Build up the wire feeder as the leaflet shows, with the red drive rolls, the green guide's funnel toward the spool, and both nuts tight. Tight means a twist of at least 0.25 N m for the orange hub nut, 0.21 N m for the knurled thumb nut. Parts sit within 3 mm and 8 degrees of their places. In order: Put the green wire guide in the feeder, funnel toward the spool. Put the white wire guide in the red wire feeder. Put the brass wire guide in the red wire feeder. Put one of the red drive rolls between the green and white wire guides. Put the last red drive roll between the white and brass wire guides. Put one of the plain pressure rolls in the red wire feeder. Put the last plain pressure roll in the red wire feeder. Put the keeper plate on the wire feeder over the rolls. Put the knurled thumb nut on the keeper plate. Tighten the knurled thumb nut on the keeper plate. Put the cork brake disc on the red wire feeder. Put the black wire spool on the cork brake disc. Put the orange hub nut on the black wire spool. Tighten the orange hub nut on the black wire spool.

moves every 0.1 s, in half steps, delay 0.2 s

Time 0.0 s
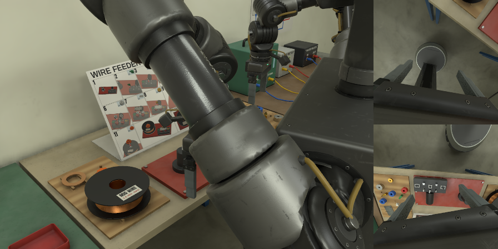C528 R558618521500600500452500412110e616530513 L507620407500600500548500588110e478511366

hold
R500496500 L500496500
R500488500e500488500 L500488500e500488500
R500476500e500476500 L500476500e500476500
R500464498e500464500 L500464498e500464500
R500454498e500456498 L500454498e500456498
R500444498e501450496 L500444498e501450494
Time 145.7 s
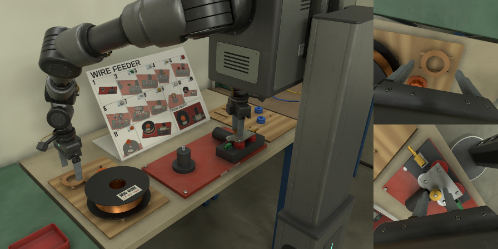C528 R546664543500600500549500413036e577572591 L399674493500600500434500575102e423560455

R502500500500378500500
R500498500500380500500e482482502
R500498500500380500500
R500500500500378500500
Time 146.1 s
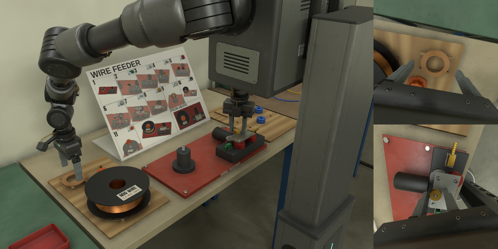C528 R546664543500600500600500492036e574569592 L399673493500600500434500575102e423560455

R500502500500378500500
R500500500500378500500e480484499
R500500500500378500500
R500500500500380502500
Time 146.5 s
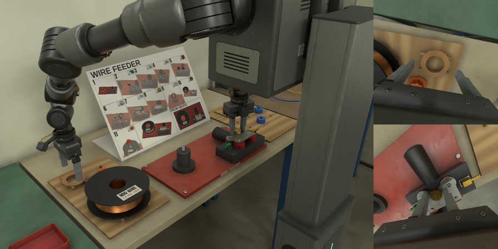C528 R546665543500600500577500563036e570566592 L399674493500600500434500575102e423560455

R500500500500380500500e484484500
R500500500500378500500e494494501
R500500500500380500500
R502500500500386500464
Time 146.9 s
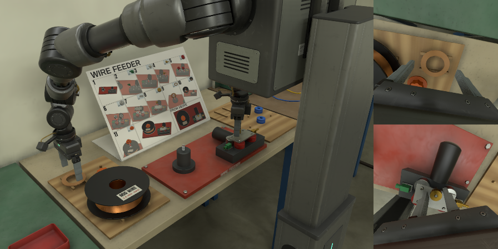C528 R546664543500600500503500600036e567563592 L399674493500600500434500575102e423560455

R498498500500424500500
R500498500500476500500
R500500500500542500500
R500498500500594500500
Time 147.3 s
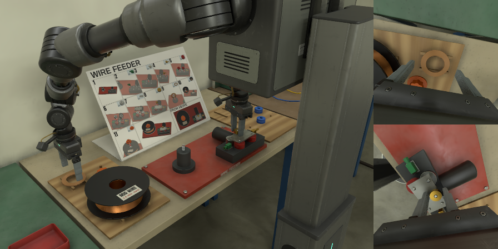C528 R546664543500600500454500589026e566562592 L399674493500600500434500575102e423560455

R500498500500620500500
R502498500500624500500
R502498500500624500500
R502498498500626500500e516514500
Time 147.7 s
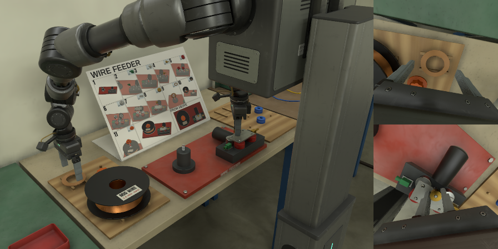C528 R546665543500600500524500597026e570566592 L399674493500600500434500575102e423560455

R502500498500626500500
R502500498500624500500
R500500498500624500500e514514498
R500500498500624500500
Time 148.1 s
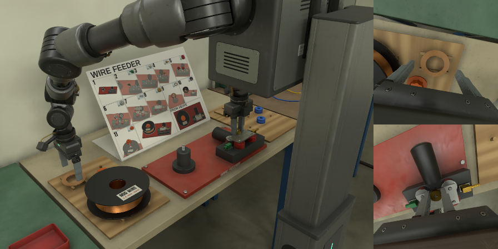C528 R546665543500600500590500543026e574569591 L399674493500600500434500575102e423560455

R500500498500624500500
R500498498500626500500
R500498498500626500500e510510497
R500498498500624500500
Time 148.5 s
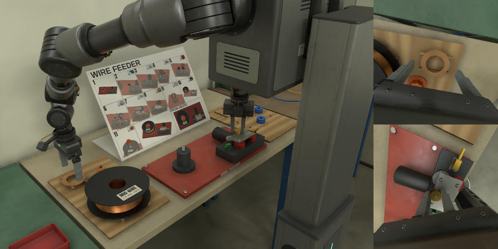C528 R546665543500600500585500448026e577572591 L399674493500600500434500575102e423560455

R498498498500626500500
R498500498502620500500
R498500498502580500500
R500500500500532500500
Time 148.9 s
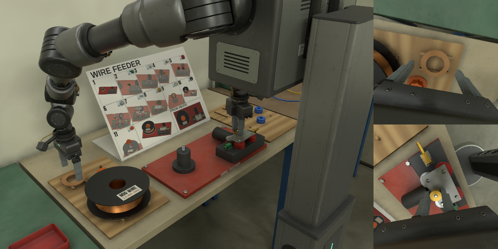C528 R546665543500600500527500404027e579575590 L399673493500600500434500575102e423560455

hold
hold
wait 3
R502500500500544500500e487484506
R502500500500580500500
